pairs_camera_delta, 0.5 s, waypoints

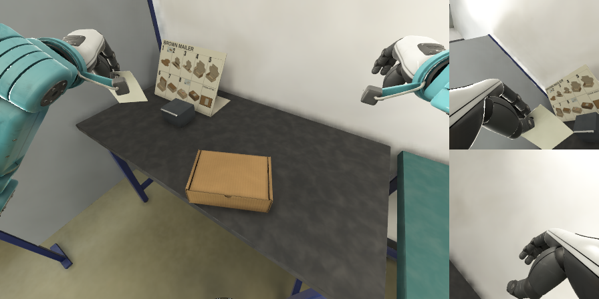R 318 -140 375, 20 12 97, 26 -96 7, 43, tips 15 18 125, 21 76 125, 4 76 125. L -247 -169 403, -11 11 99, 15 98 -10, 0, tips 15 -41 123, 21 -51 124, 5 -53 125. Base. Head 4 46. Camera 1375, 0 -69 -72

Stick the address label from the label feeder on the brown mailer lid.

R: position x=-2 y=-1 z=+0 rotation rx=+0.0 ry=+0.1 rz=-0.1 thumb thumb_x=+0 thumb_y=+1 thumb_z=+0 | L: position x=-2 y=+0 z=+1 rotation rx=-0.1 ry=+0.1 rz=-0.1 thumb thumb_x=+1 thumb_y=-8 thumb_z=-3 index index_x=-1 index_y=+8 index_z=-3 middle middle_x=+0 middle_y=+3 middle_z=-2 | base forward=-2 left=-3 turn_left=+0.3 | head pan=+0.0 tilt=-0.1
